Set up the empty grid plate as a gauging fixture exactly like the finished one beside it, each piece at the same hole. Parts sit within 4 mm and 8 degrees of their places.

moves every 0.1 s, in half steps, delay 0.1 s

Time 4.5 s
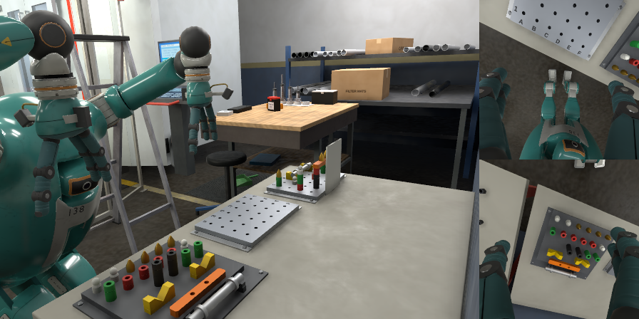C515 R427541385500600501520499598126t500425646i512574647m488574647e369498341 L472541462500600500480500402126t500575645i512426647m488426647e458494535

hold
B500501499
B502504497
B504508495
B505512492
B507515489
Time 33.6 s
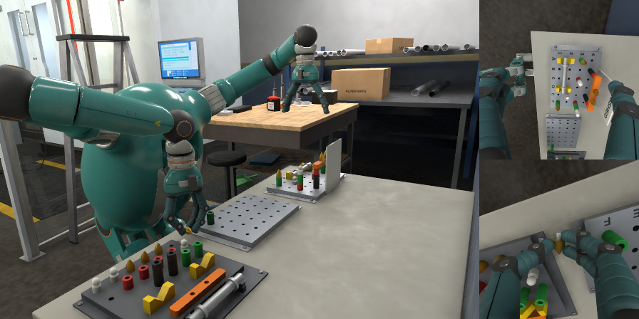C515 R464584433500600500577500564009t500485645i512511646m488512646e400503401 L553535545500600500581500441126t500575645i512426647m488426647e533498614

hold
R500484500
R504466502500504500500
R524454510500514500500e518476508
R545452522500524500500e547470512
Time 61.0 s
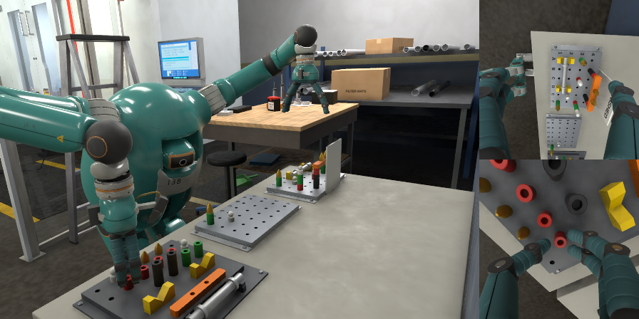C515 R444581386500600500542500409021t500480645i512519647m488518647e374507406 L553535545500600500581500441126t500575645i512426647m488426647e533498614

hold
R500502500
R500502500t500504500i500495500m500495500
Rt500505500i500494500
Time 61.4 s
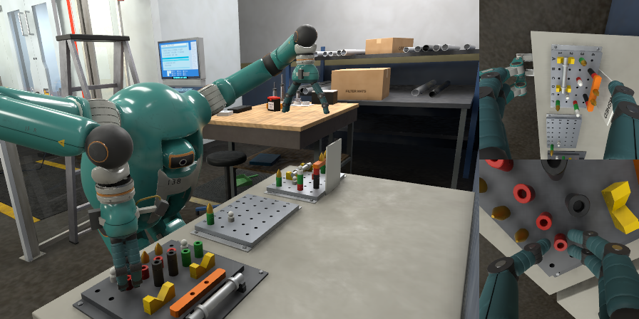C515 R444583386500600500542500409021t500480645i512519647m488518647e375507405 L553535545500600500581500441126t500575645i512426647m488426647e533498614

Rt500505500i500494500m500495500
Rt500505500i500494500m500494500
Rt500505500i500494500m500494500
Rt500499500i500494500m500499500
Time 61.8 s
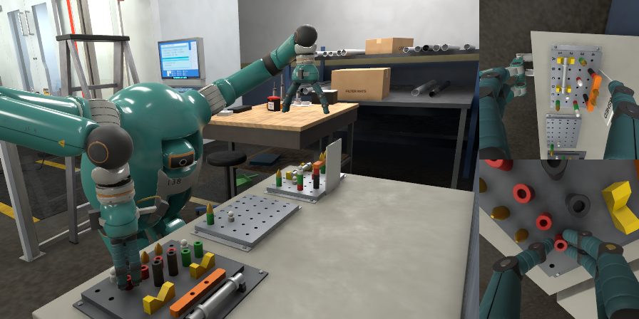C515 R444583386500600500542500409010t500486646i512512647m488513647e375507405 L553535545500600500581500441126t500575645i512426647m488426647e533498614

Rt500503498i500497498m500497498
Rt500507497i500496497m500494497
Rt500510496
Rt500507497m500495498
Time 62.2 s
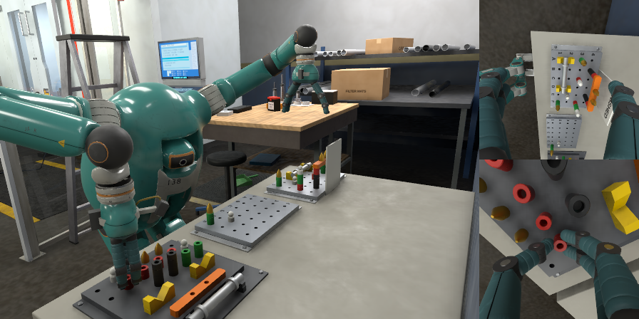C515 R444583386500600500542500409008t500486645i512510646m488512647e375507405 L553535545500600500581500441126t500575645i512426647m488426647e533498614

Ri500497499
Rt500506498m500494498
hold
R500498500
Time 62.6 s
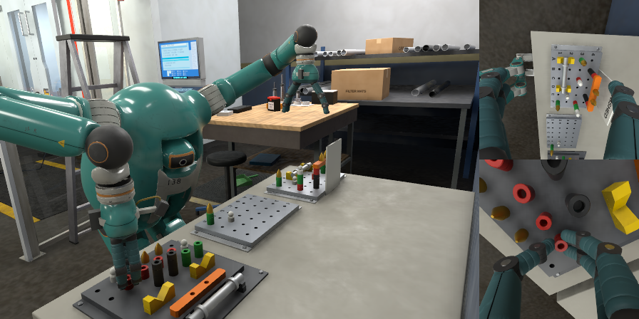C515 R444583386500600500541500409008t500487645i512510646m488512647e375507405 L553535545500600500581500441126t500575645i512426647m488426647e533498614

R500484500
R502466501i500496498
R512452512t500507497m500493497
R527446527
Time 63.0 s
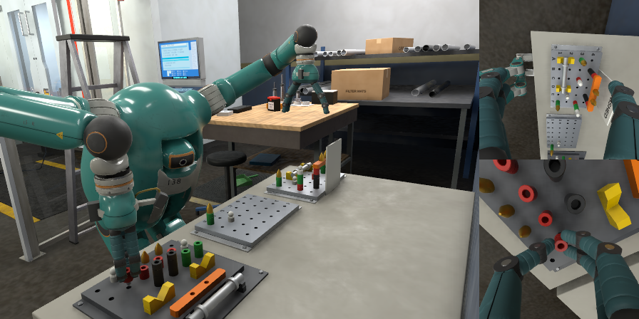C515 R444578386500600500541500409007t500487645i512510646m488512647e374507406 L553535545500600500581500441126t500575645i512426647m488426647e533498614

R548452550i500496499
R563466565e548468495
R570478574
R572486575500502500500t500507497i500495498m500492497
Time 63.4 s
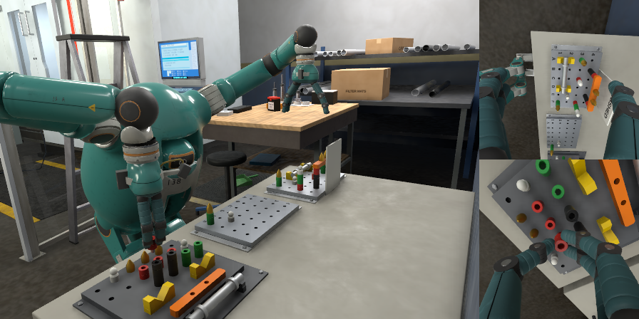C515 R456568397500600499542500409007t500487645i512510646m488512647e381502405 L553535545500600500581500441126t500575645i512426647m488426647e533498614

R572496575
R571500577t500508497e577470503
R571506577e582472508
R572510575501500498500e585478511
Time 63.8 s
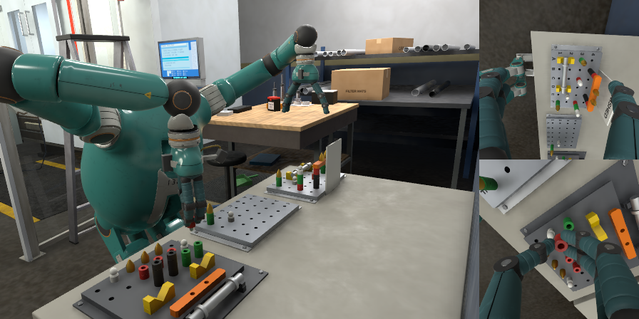C515 R472568414499600499541500409007t500487645i512510646m488512647e397495405 L553535545500600500581500441126t500575645i512426647m488426647e533498614

R571516573e587480516
R567524571
R555532559
R541536542
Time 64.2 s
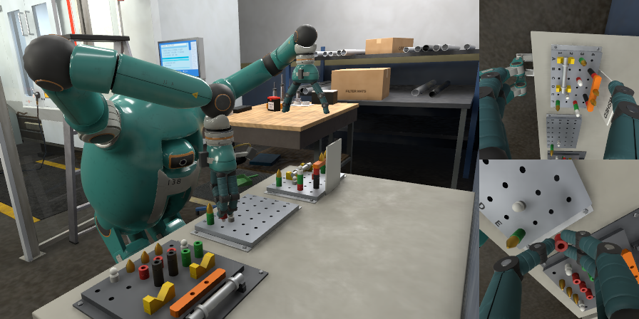C515 R487572430499600500541500409007t500487645i512510646m488512647e417491408 L553535545500600500581500441126t500575645i512426647m488426647e533498614

R521532522
R506522507
R500510500
R500502500501500498500
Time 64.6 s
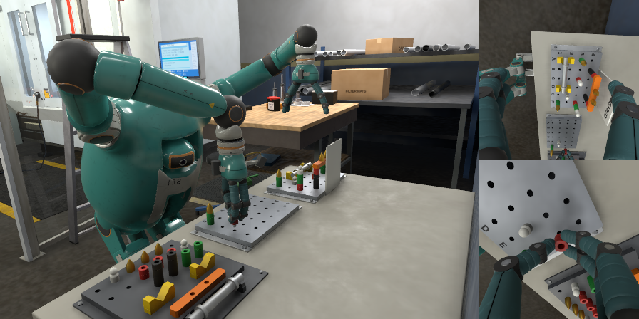C515 R491578434500600500541500409007t500487645i512510646m488512647e426493409 L553535545500600500581500441126t500575645i512426647m488426647e533498614

R500500500
hold
hold
R499506502497500501500
R498512504
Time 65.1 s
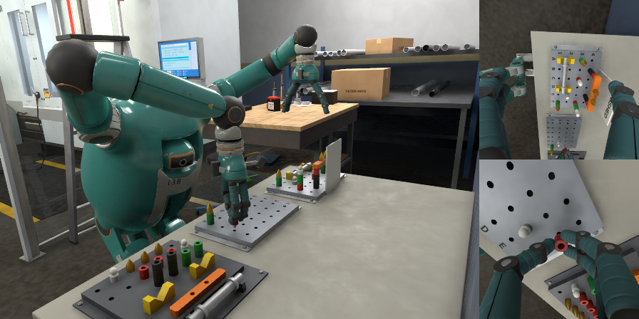C515 R491578434500600500541500409007t500487645i512510646m488512647e426493409 L553535545500600500581500441126t500575645i512426647m488426647e533498614

R498512504497500501500
R499510502
R500512500
R500512500
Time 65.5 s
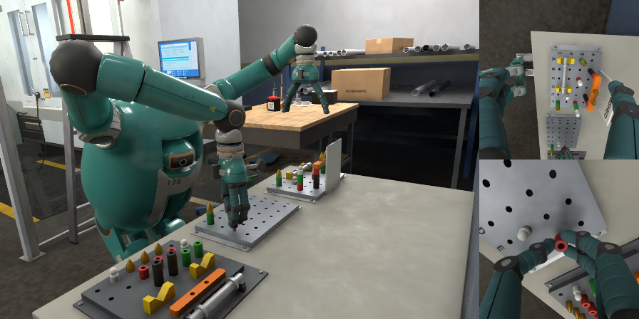C515 R491581435500600498541498409007t500487645i512510646m488512647e427494409 L553535545500600500581500441126t500575645i512426647m488426647e533498614

R500510500
R500508500e505496504
hold
hold
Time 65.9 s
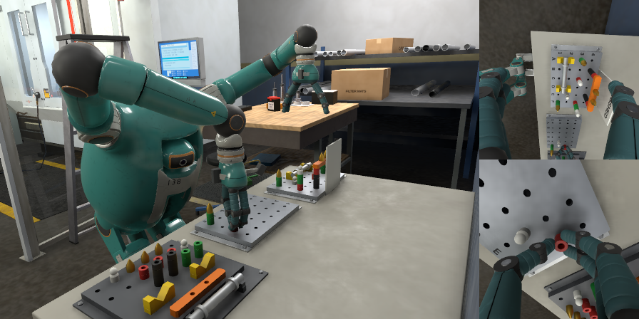C515 R491583435500600498541498409007t500487645i512510646m488512647e428494410 L553535545500600500581500441126t500575645i512426647m488426647e533499614

hold
Rt500504499i500498500m500496499
Rt500501500i500499500m500499500
Rt500499500i500501500m500502500
R500502500t500497500i500503500m500503500
Rt500496500i500504500m500504500
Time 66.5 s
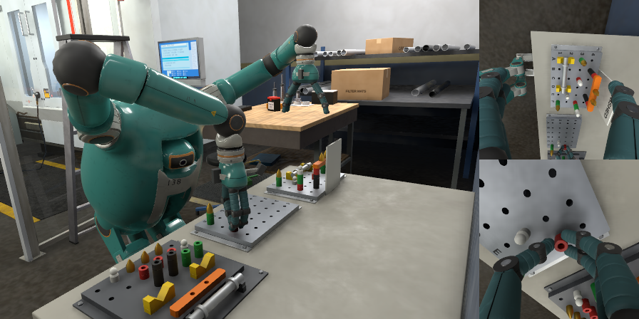C515 R491583435500600498541498409010t500486645i512511647m488514647e428494410 L553535545500600500581500441126t500575645i512426647m488426647e533499614

Rt500495500i500507500m500505500
Ri500506500
Rm500502500
hold
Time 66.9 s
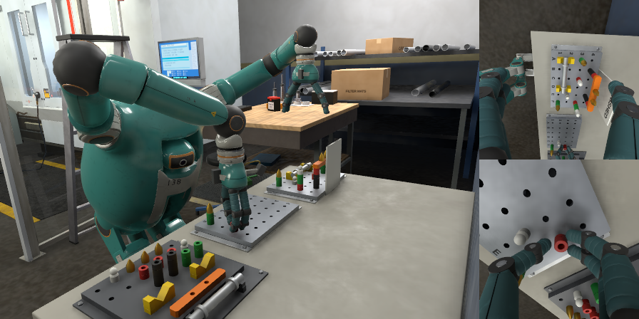C515 R491583435500600498541498409020t500481645i512518647m488519647e428494410 L553535545500600500581500441126t500575645i512426647m488426647e533499614

hold
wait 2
R499484497
R495466491
R485454478
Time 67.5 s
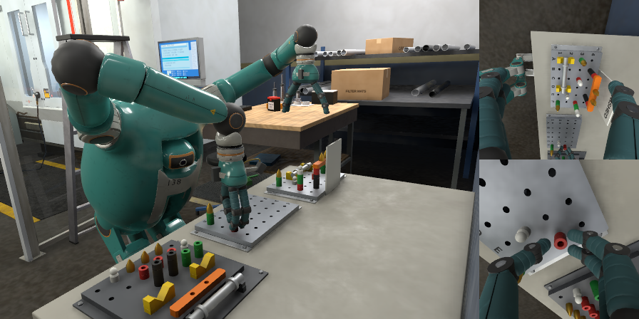C515 R490580435500600498541498409021t500480645i512519647m488519647e428494410 L553535545500600500581500441126t500575645i512426647m488426647e533499614

R472448459
R459450440
R448460425502500501500
R444472419e421508485
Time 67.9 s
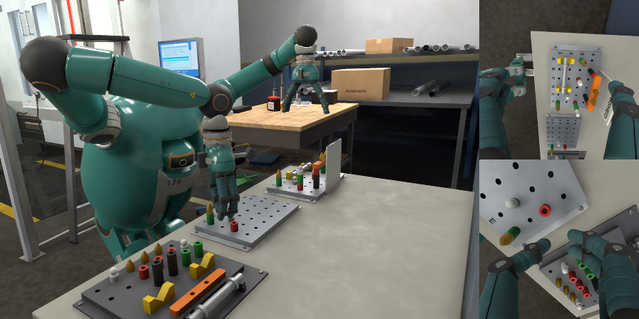C515 R483570424500600498541499409021t500480645i512519647m488519647e416492407 L553535545500600500581500441126t500575645i512426647m488426647e533499614

R443478416e428510490
R441486415e427516492
R440496413e433524493
R442502413502500501500e441524496
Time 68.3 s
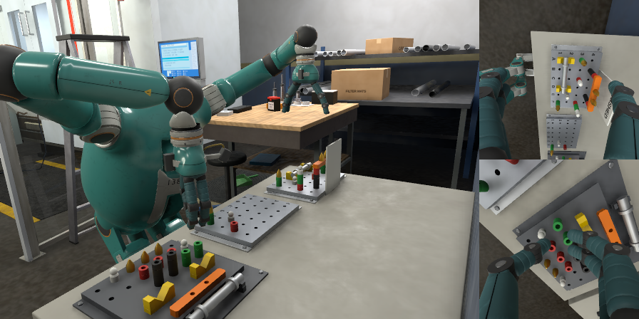C515 R469566403500600499541499409021t500480645i512519647m488519647e395496404 L553536545500600500581500441126t500575645i512426647m488426647e533498614

R444510419e451522498
R454522432
R465530450
R482530472
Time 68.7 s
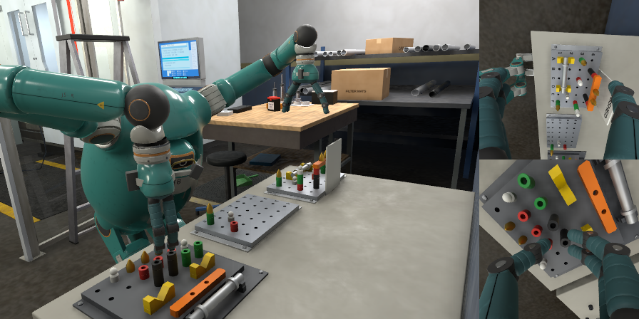C515 R459569389500600501541500409021t500480645i512519647m488519647e387500404 L553535545500600500581500441126t500575645i512426647m488426647e533499614

R495522491
R500512500
hold
hold
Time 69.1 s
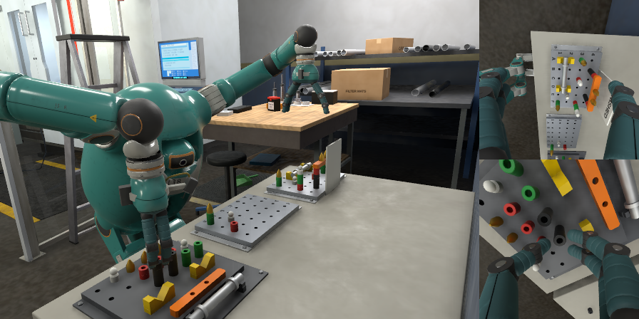C515 R458573387500600500541500409021t500480645i512519647m488519647e386502404 L553535545500600500581500441126t500575645i512426647m488426647e533499614

R499510502
R499518502
R497518501
R500514500
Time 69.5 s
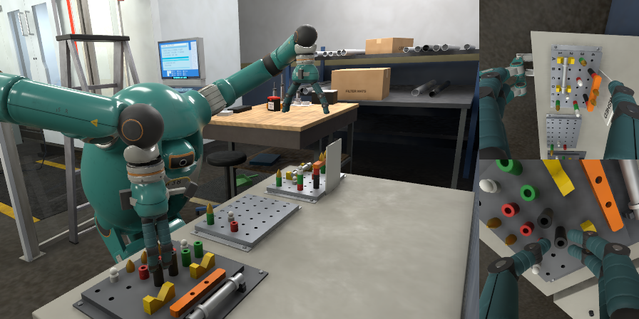C515 R457576387500600500541500409021t500480645i512519647m488519647e386502404 L553535545500600500581500441126t500575645i512426647m488426647e533499614

R500514500
R500512500
R500508500
hold
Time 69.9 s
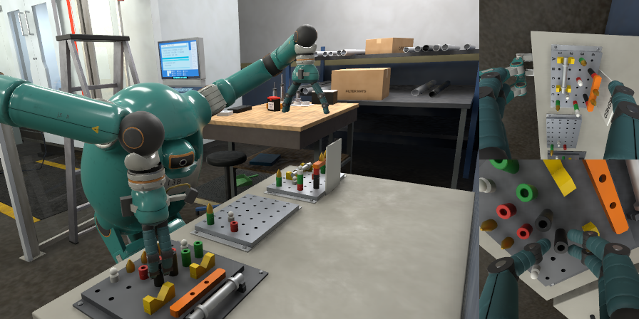C515 R457578387500600500541500409021t500480645i512519647m488519647e387503403 L553535545500600500581500441126t500575645i512426647m488426647e533499614

hold
Rt500504500i500496500m500495500
Rt500505500i500495500m500494500
Rt500505500i500495500m500494500
Rt500505500i500495500m500494500
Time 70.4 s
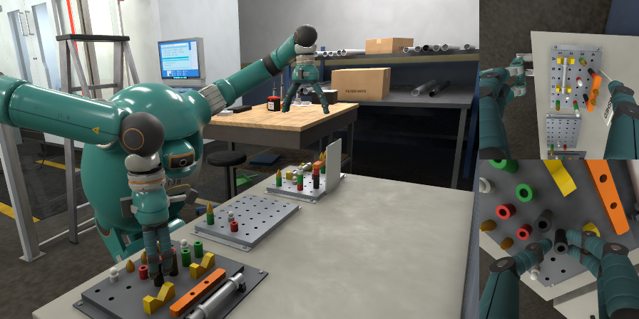C515 R457578387500600500541500409014t500484645i512515647m488515647e387503403 L553535545500600500581500441126t500575645i512426647m488426647e533499614

Rt500505500i500495500m500494500
Rt500499500i500494500m500499499
Rt500503499i500498499m500496498
Rt500507497i500496498m500494497
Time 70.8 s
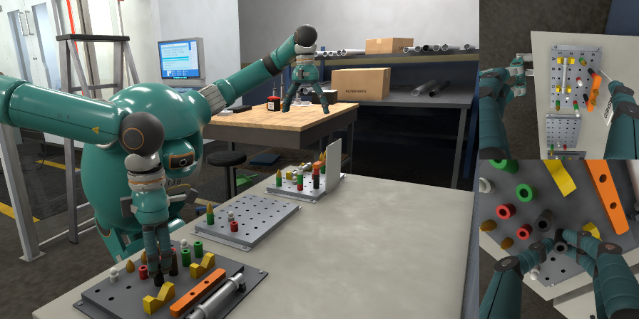C515 R457578387500600500541500409010t500485646i512512648m488512647e387503403 L553535545500600500581500441126t500575645i512426647m488426647e533499614

Ri500497498m500495498
Rt500508497i500496498m500494498
hold
hold
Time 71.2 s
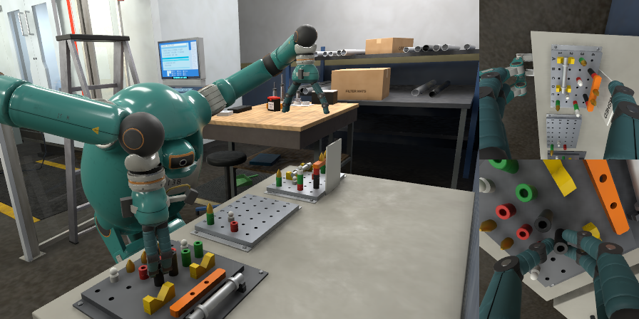C515 R457578387500600500541500409008t500486646i512512647m488512647e387503403 L553535545500600500581500441126t500575645i512426647m488426647e533499614

R500484500
R500464500
R503442503
R508430508
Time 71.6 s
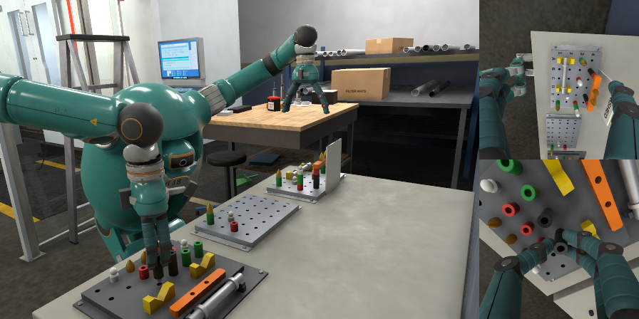C515 R457573387500600500541500409008t500487646i512512647m488512647e386502404 L553535545500600500581500441126t500575645i512426647m488426647e533499614

R525430527e517474505
R546440549e537466505
R558458563e550468505
R563478569e557474505
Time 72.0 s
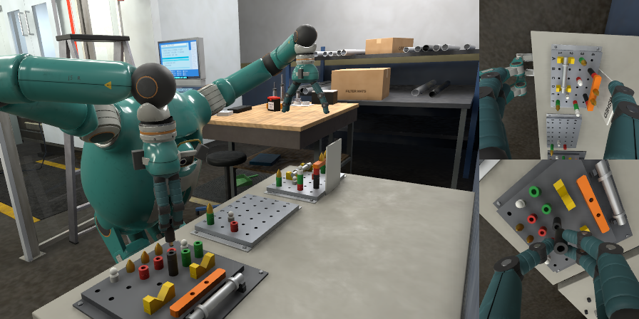C515 R464559395500600500541500409008t500487646i512512647m488512647e389497405 L553535545500600500581500441126t500575645i512426647m488426647e532498614

R566492573e562474508
R566500573
R566506573
R566514573501498498500
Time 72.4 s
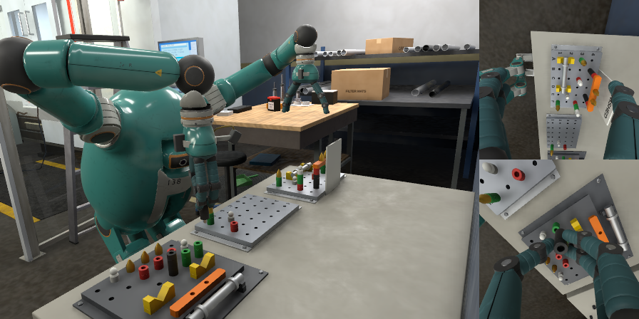C515 R479557411500600500541500409008t500487646i512512647m488512647e403492406 L553535545500600500581500441126t500575645i512426647m488426647e533498614

R564520572e574484520
R563524569
R562530567
R559538565t500508497i500495498
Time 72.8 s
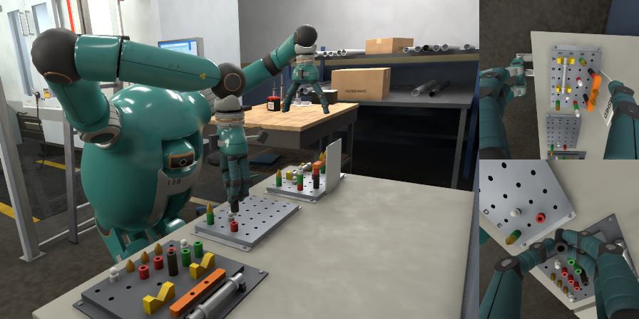C515 R493562426500600500541500409008t500487646i512512647m488512647e420489410 L553535545500600500581500441126t500575645i512426647m488426647e533498614

R548544554
R533546539i500494498
R518536519t500509496m500493497e526506509
R507522505t500507497i500495498m500494498e513502506
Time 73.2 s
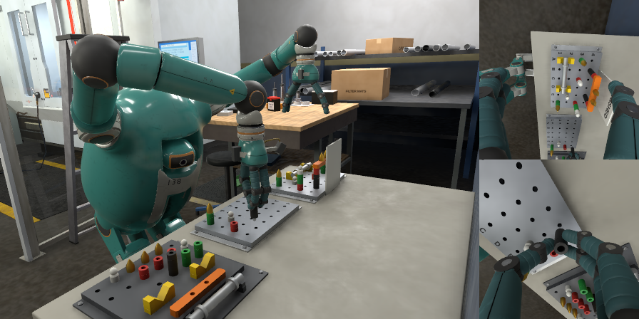C515 R503572437500600500541500409008t500487646i512512647m488512647e434491414 L553535545500600500581500441126t500575645i512426647m488426647e533498614

R500510500
hold
R500500500
hold
hold
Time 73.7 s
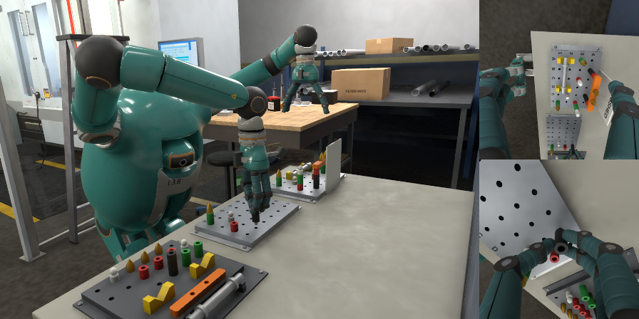C515 R503574437500600500541500409008t500487645i512512647m488512647e436492414 L553535545500600500581500441126t500575645i512426647m488426647e533498614

R500506500
R500510500497500501500
R498512499
R500510500
R500510500
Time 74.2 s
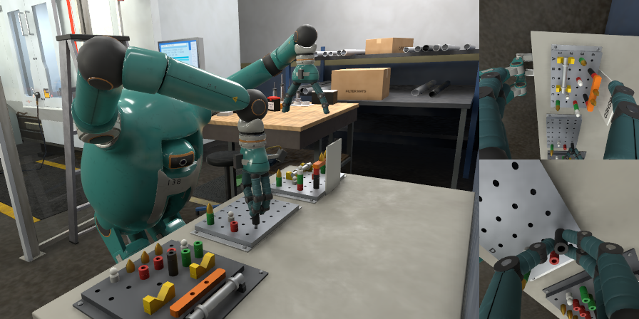C515 R503576437500600499541499409008t500487645i512512647m488512647e437492415 L553535545500600500581500441126t500575645i512426647m488426647e533498614

R500510500
R500510500
R500508500
hold
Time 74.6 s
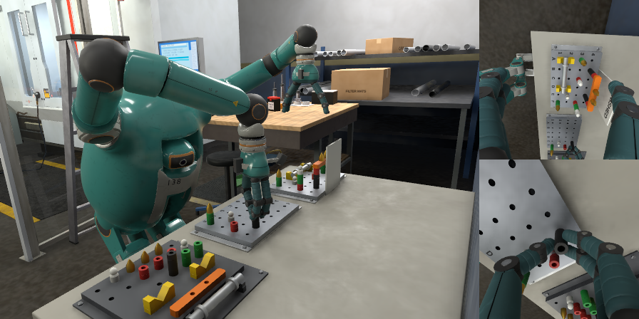C515 R503578437500600499541499409008t500487645i512512647m488512647e438493414 L553535545500600500581500441126t500575645i512426647m488426647e533498614

hold
Rt500505498i500496499m500496499
Rt500502500i500499500m500499500
Rt500499500i500501500m500501500
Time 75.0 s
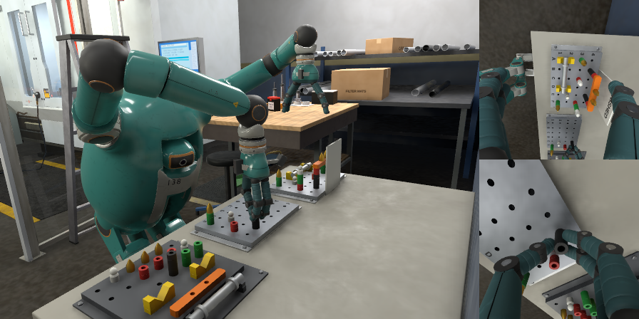C515 R503578437500600499541499409008t500487645i512512647m488512647e438493414 L553535545500600500581500441126t500575645i512426647m488426647e533498614

Rt500498500i500502500m500502500
Rt500497500i500503500m500503500
Rt500496500i500504500m500504500
Rt500496500i500505500m500505500
Ri500503500
hold
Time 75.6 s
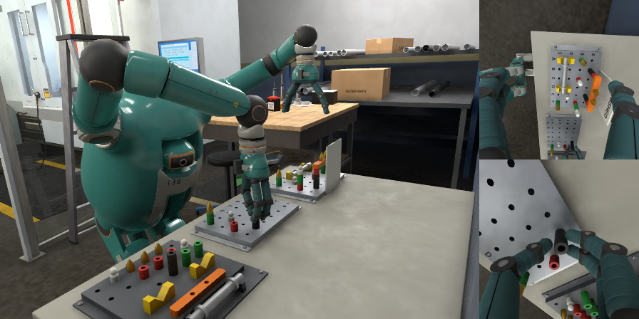C515 R503578437500600499541499409018t500482646i512517647m488517647e438493414 L553535545500600500581500441126t500575645i512426647m488426647e533498614

hold
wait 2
R500484500
R497466497
R488452488500498500500
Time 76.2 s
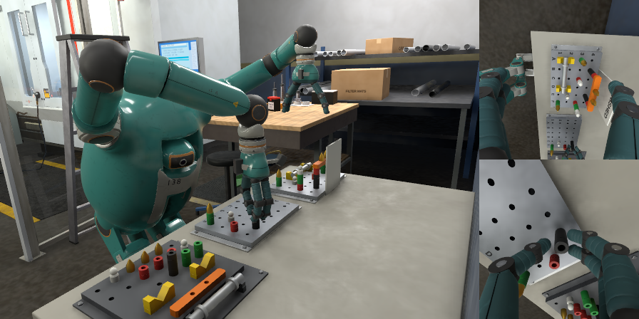C515 R503577437500600499541499409021t500481646i512518647m488519647e437493414 L553535545500600500581500441126t500575645i512426647m488426647e533498614

R474448475502496501500
R453460458502494501500
R438480442500492500500e426496474
R432496435500492500500e422504474
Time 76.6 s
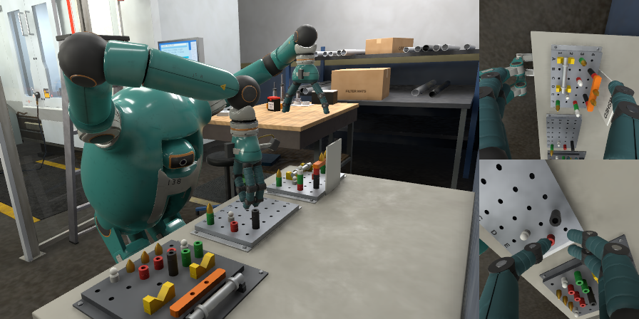C515 R497567432500600500544500410021t500481646i512518647m488519647e428490411 L553535545500600500581500441126t500575645i512426647m488426647e533498614

R432506435500492500500e424512475
R432518437499492502500
R434526441499492502500
R446536450501494503500
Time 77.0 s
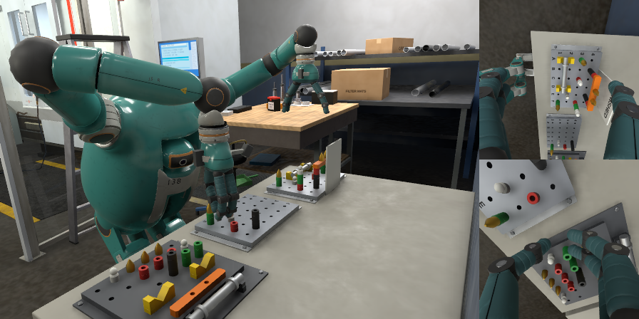C515 R482568418500600500550499413021t500481646i512518647m488519647e410493406 L553535545500600500581500441126t500575645i512426647m488426647e532498614

R460540463500494500500
R478534480
R494522493
R500512500
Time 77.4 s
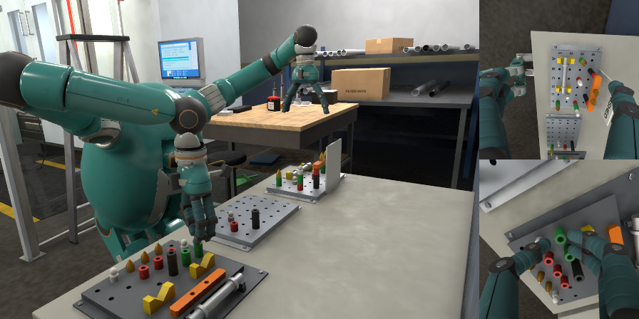C515 R473576409501600500553500415021t500481646i512518647m488519647e401498403 L553535545500600500581500441126t500575645i512426647m488426647e532498614

hold
hold
hold
R500508500
R500516500
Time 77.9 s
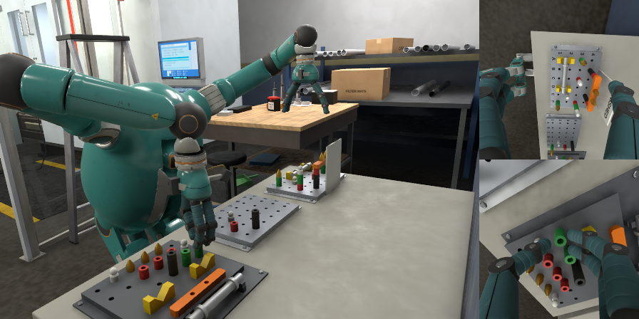C515 R473577409500600500553500415021t500481646i512518647m488519647e401498403 L553535545500600500581500441126t500575645i512426647m488426647e532498614

R499514502
R499506502
R500504500
R500504500
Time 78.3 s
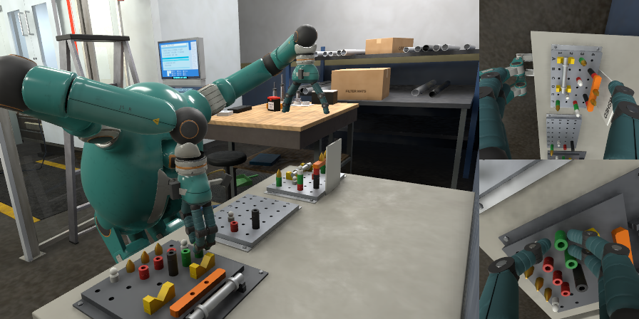C515 R473580409500600500553500415021t500481646i512518647m488519647e402499403 L553535545500600500581500441126t500575645i512426647m488426647e532498614

Rt500506500i500494500m500493500
R500502500
Rt500506500i500494500m500493500
Rt500506499i500494499m500493499
